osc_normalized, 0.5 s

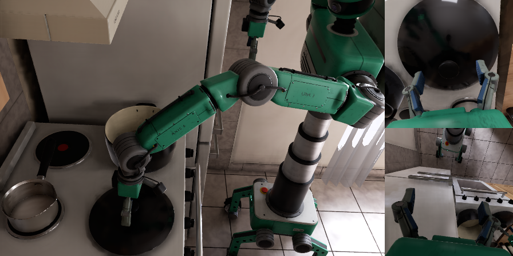R 328 19 298, 0 0 -100, 0 100 0, 116. L 640 548 65, 5 0 -100, 0 100 0, 100. Camera 465 1094 846, 3 -76 -65, -99 -10 7

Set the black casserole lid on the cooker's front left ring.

[0.002, 0.002, -0.001, 0.000, 0.000, 0.000, -1.00, -0.204, -0.072, 0.581, 0.000, 0.000, 0.000, -1.00]
